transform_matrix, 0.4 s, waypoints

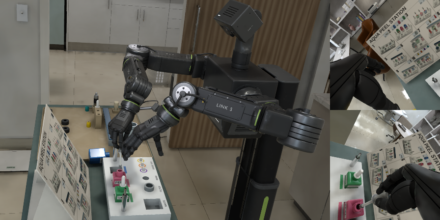R 476 117 189, 2 -2 -100, 66 75 0, 5, tips 13 28 104, 20 45 106, 5 46 106, -8 35 49, -18 34 45. L 453 344 290, 0 0 -100, -100 0 0, 81, tips 13 10 103, 18 -89 104, 3 -90 105, -11 -90 102, -24 -88 86. Base. Camera 676 1289 836, -25 -89 -39, -97 23 11
right matrix: -0.747 0.665 0.016 0.476 0.665 0.747 -0.017 0.117 -0.023 -0.002 -1.000 0.189; gripper: 0.005; thumb: 0.013 0.028 0.104; index: 0.020 0.045 0.106; middle: 0.005 0.046 0.106; ring: -0.008 0.035 0.049; little: -0.018 0.034 0.045
left matrix: 0.001 -1.000 -0.002 0.453 -1.000 -0.001 -0.002 0.344 0.002 0.002 -1.000 0.290; gripper: 0.081; thumb: 0.013 0.010 0.103; index: 0.018 -0.089 0.104; middle: 0.003 -0.090 0.105; ring: -0.011 -0.090 0.102; little: -0.024 -0.088 0.086
base: 0.000 0.000 0.000

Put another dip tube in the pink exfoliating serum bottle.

right matrix: -0.747 0.664 0.032 0.472 0.665 0.747 -0.008 0.117 -0.030 0.015 -0.999 0.181; gripper: 0.000; thumb: 0.012 0.033 0.103; index: 0.020 0.044 0.105; middle: 0.005 0.042 0.104; ring: -0.008 0.035 0.050
